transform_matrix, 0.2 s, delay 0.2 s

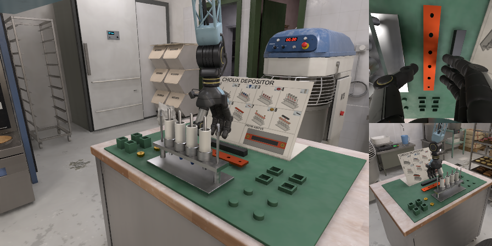R 696 129 996, 2 -1 -100, 98 -19 2, 56, tips 0 -42 176, 30 37 178, 0 37 178, -30 37 178. Camera -15 -260 1277, 78 56 -28, 58 -82 -2
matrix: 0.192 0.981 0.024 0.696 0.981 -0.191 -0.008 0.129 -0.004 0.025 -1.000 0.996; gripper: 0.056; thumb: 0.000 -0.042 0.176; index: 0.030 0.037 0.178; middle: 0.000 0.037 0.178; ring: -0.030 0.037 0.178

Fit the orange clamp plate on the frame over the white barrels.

matrix: 0.191 0.981 0.030 0.697 0.982 -0.191 -0.007 0.128 -0.001 0.031 -1.000 0.963; gripper: 0.055; thumb: 0.000 -0.040 0.176; index: 0.030 0.038 0.178; middle: 0.000 0.038 0.178; ring: -0.030 0.038 0.178
